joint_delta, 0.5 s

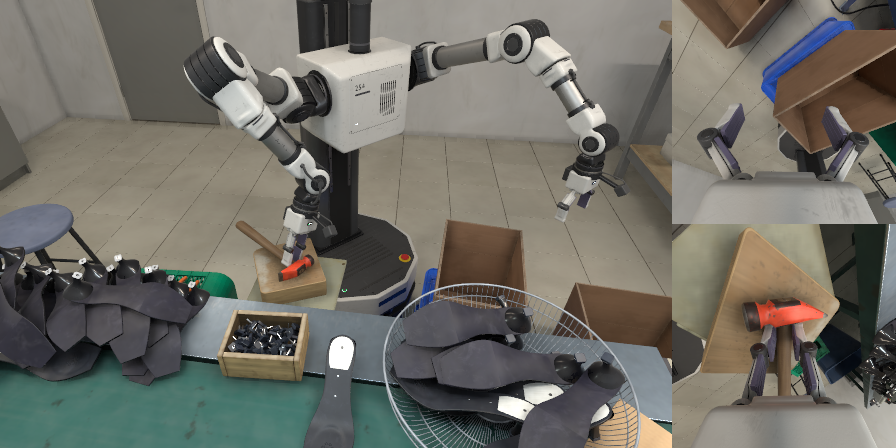R joints 141 46 139 -114 -56 66, 358 -449 3, 5 -38 -92, 24 -89 38, 21. L joints 117 0 67 0 -49 0, 680 248 27, 0 0 -100, 0 -100 0, 96. Torso joints 471. Camera 1090 -813 716, -66 45 -60, 58 82 -2

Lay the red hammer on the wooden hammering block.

R500497500503505500479 L501500501500500500500
